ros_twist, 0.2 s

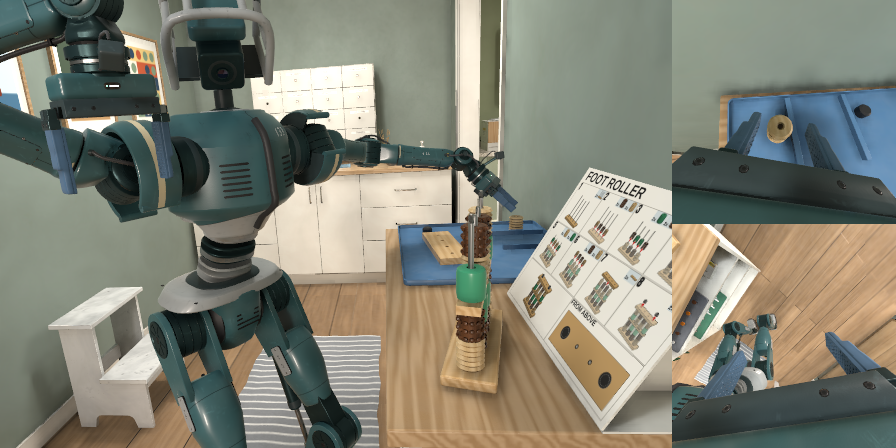R 259 -326 345, 0 0 -100, 0 -100 0, 110. L 324 789 89, 70 21 -68, 29 -96 0, 62. Base. Camera 841 -560 408, -66 71 -25, 74 67 -7

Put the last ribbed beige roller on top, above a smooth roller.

right_twist: {linear: {x: 0.000, y: 0.000, z: 0.000}, angular: {x: 0.00, y: 0.00, z: 0.00}}
right_gripper: {position: 0.110}
left_twist: {linear: {x: 0.009, y: 0.004, z: -0.037}, angular: {x: 0.00, y: 0.00, z: 0.00}}
left_gripper: {position: 0.058}
cmd_vel: {linear: {x: 0.000, y: 0.000}, angular: {z: 0.00}}
